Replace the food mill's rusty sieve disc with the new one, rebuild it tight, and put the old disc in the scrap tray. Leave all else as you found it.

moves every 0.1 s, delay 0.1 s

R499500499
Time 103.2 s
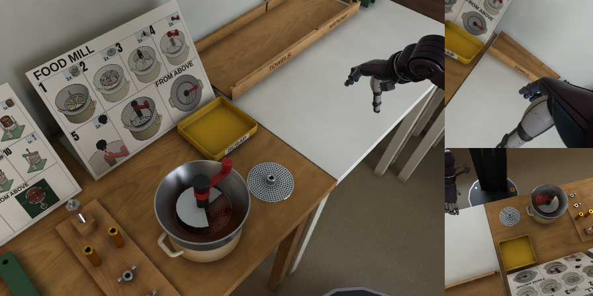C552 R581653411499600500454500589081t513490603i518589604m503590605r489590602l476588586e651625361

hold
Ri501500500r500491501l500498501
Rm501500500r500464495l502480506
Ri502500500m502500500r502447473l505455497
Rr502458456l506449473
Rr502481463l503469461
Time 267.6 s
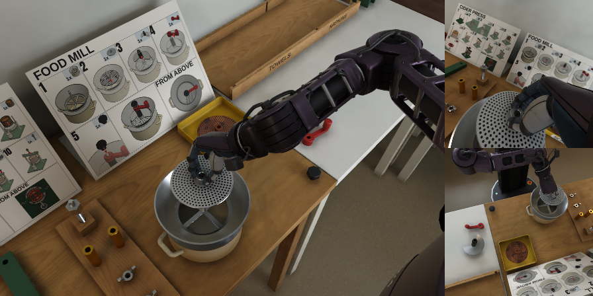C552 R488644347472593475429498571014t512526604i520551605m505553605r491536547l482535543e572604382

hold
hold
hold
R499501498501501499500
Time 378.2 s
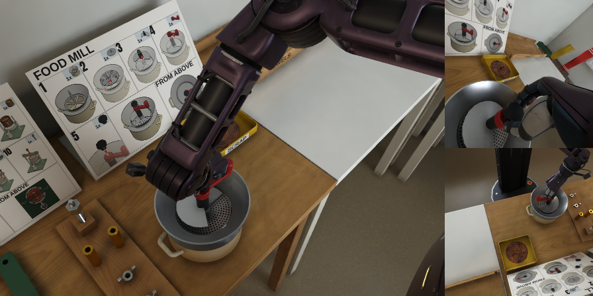C552 R490649347500600501536499593028t514518604i519559605m505558605r492536547l482535543e521559351

Rt500497500i500503500m500503500
Rt501494500i500505500m500505500
Rt500491500i500510500m500510500r500500501l500498502
Rt499494500i501506500m501509500r500498505l500498504
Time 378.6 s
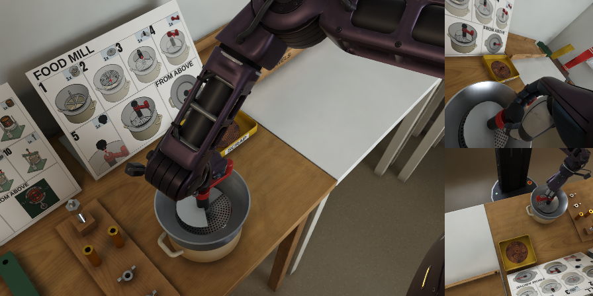C552 R490649347500600501536499593035t514515604i519563606m505562605r492536547l482535543e521559351

R500499499t499498500m501505500r500499504l500499503
R500499499500495500500t499501500m501500500r500498504
R500500500500476500500m500499500r500498503l501500501
R501500500500456500500r500499503
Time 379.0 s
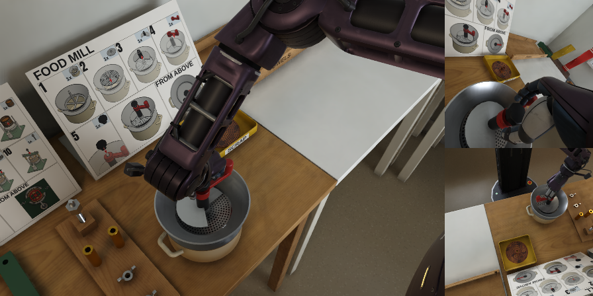C552 R489648347499600501534499594048t513509605i520569606m506569605r492534551l482533546e521559351

R502500499500445499500l500500501e518494523
R502500498500443499500l500500501e532506536
R500500498499443500500r500500501l500500501e539511539
R500500499499443501500l500500501e543508538
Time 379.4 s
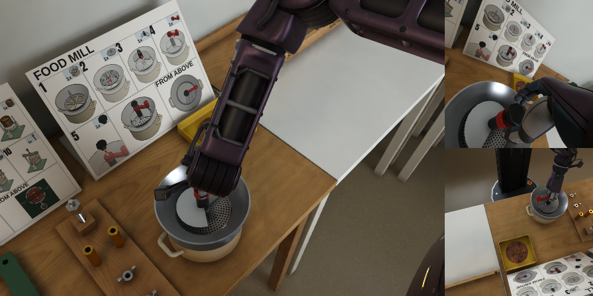C552 R489649347500600500459500591047t513510605i520569606m505569605r492533554l482533548e531558363

R500499499499443501500r500501501l500500501e549511536
R500499499500443500500l500500501e554514534
R500498500500443501500l500500501e548509526
R500500500500443501500
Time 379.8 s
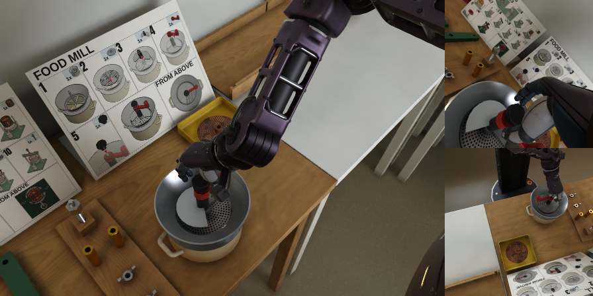C552 R488649347501600500407501536047t513510605i520569606m505569605r492534555l482533549e549562376

R499499499499443501500l501500501
R498499498499443500500
R497498498499446501500
R498499499499449500500e475488486
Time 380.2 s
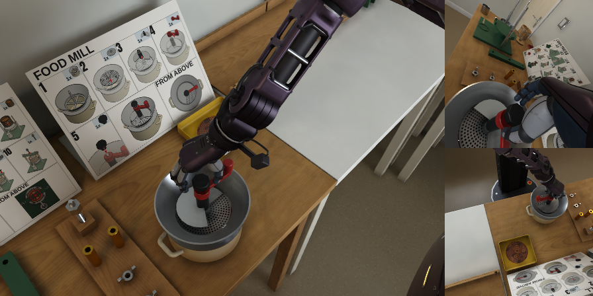C552 R487649346500600500408500460047t513510605i520569606m505569605r492534555l482533550e546553374

R500499500500447500500e481503489
R502500500501445499500
R501500500500443499500
R500499498500443499500
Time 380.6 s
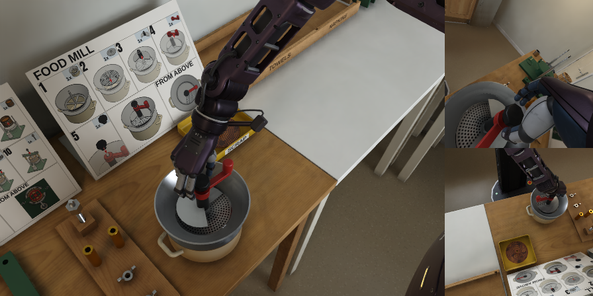C552 R487648345500600499450499413047t513510605i520569606m505569605r492534555l483533550e540554371

R500499498501443499500e489542486
R500499498501444500500
R501501503501462499500
R500500499500482499500
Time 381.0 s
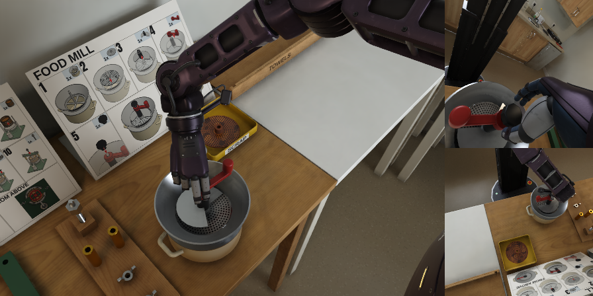C552 R488648345501600500525500403047t513510605i520569606m505569605r492534555l483533550e533566364

hold
Rt500504500i500497500m500496500
Rt500505500i500495500m500495500
Ri500495500m500495500
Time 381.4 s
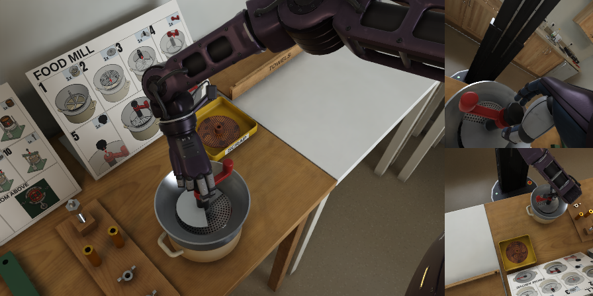C552 R488648345502600500541499409045t513511605i520568606m505568605r492534555l483533550e530568361

Rt499504500i500495500m500495500
Rt499504500i500494500m500495500
Rt500504500i500494500m500495500
Rt500504500i500496500m500495500
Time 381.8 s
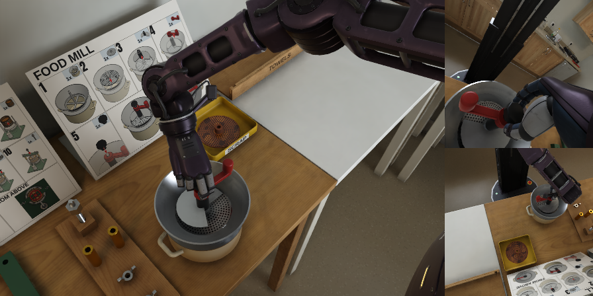C552 R488648345501600500540499408032t512516605i520561606m505560605r492534555l483533550e530568361

R500499499t500501500i500498500m500499500
Rt501514497i499492498m500495498r500500499l500500499
Rt503529490i498484495m499487494r500500497l500500498
Rt505541481i497477492m499480491
Ri497477492l500500498
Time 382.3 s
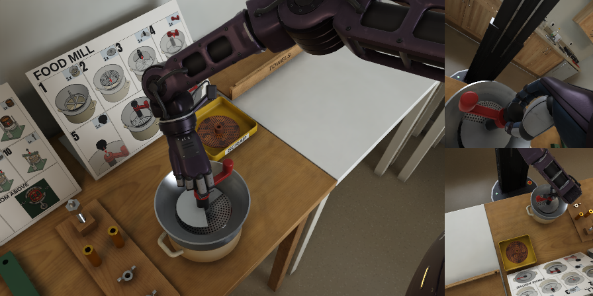C552 R488648345501600500540499408028t512519604i520560606m505558605r492534554l482533548e530568361

Rt505540481i497476491m500480491r500500498l500500498
Rr500500498
Rr500500498l501501498
hold
R501500499500505500500r500500498l500500498
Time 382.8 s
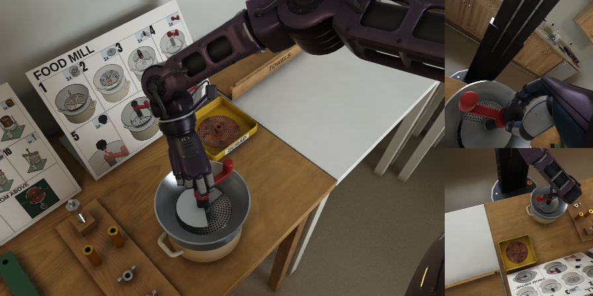C552 R488648345501600500540499408026t512519604i522559605m505558605r492534551l483534546e530568361

R501500499500518500500
R500500499500531501500e524498522
R500500499500537501500t508540480r500501498l500501499
R500500499500538500500
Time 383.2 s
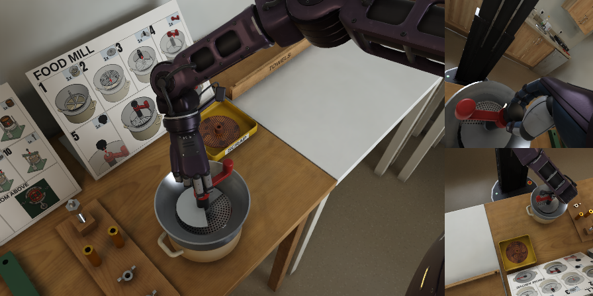C552 R488648345501600500513500401026t510519604i522558605m506558605r492534549l482533544e538567368

R500499498500538500500
R500499497500538500500
R500499497500538500500t508540480i495476491r499501499l500501499
R500499498500538500500
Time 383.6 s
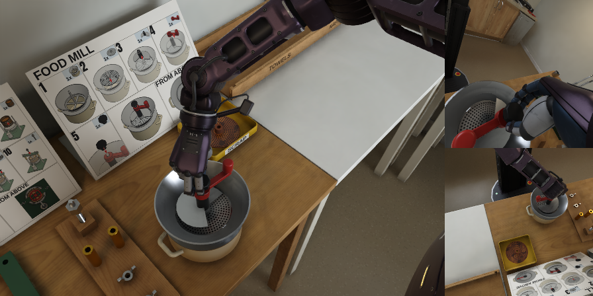C552 R488648346501600500468500405026t511519604i522558605m506557605r492535548l482535543e545564373

R500499497500538501500
R500499497500535501500
R500499497500525500500
R499499497500517500500t511541480m499482492
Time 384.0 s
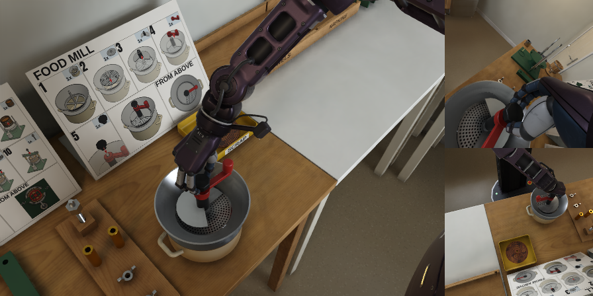C552 R487648346500600499422500437026t510519604i524557605m506557605r491536547l482535542e547555375

R499500497500513500500
R500499497500512500500
R499499496500512501500e496496498
R499499496500516500500e500498500
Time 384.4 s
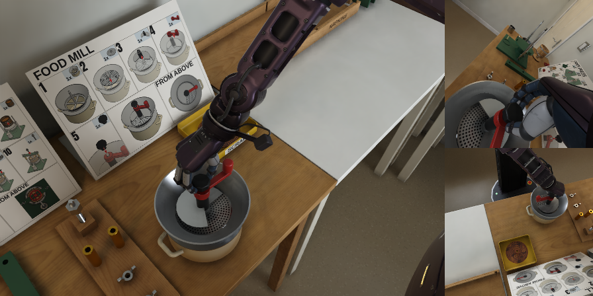C552 R487648347500600499413500451026t511518605i524557605m507557605r491536547l482535542e545552374

R500500497500525500500t511542479i493478491e502502501
R500499497500532500500e504507503
R499499496500536500500e509516505
R499500496500537500500e510523505
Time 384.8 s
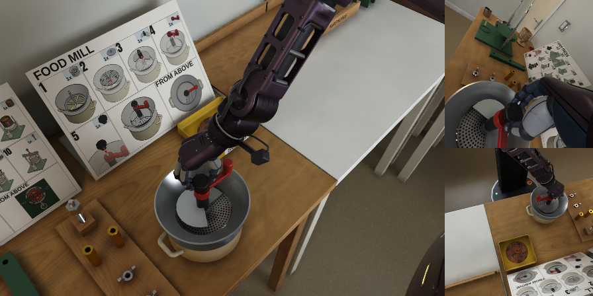C552 R487648347499600499401499488027t514517605i520558605m506556605r491536547l482535542e547553375

R500500495500538500500
R499500495500538500500
R498500495500538500500
R498499495500537500500t506542479i497477491m499484493e485516489
